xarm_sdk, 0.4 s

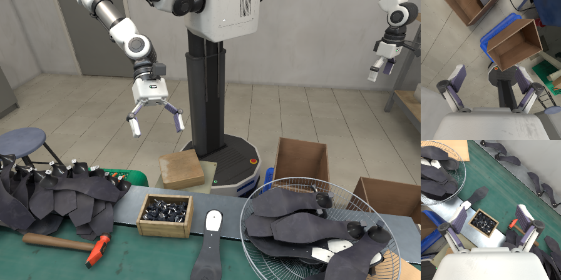R 597 -618 350, 72 -21 -66, -8 -97 22, 96. L 680 247 287, 0 0 -100, 0 -100 0, 96. Camera 1089 -813 716, -66 45 -60, 58 81 -2
right.set_servo_cartesian([596.5, -618.4, 350.0, 161.3, -45.9, 8.8])
right.set_gripper_position(850)
left.set_servo_cartesian([680.3, 247.1, 287.4, -179.8, -0.1, 0.0])
left.set_gripper_position(850)

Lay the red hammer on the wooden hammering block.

right.set_servo_cartesian([639.3, -675.1, 384.0, 140.8, -45.8, 44.4])
left.set_servo_cartesian([680.2, 247.2, 287.4, -179.9, -0.1, 0.0])
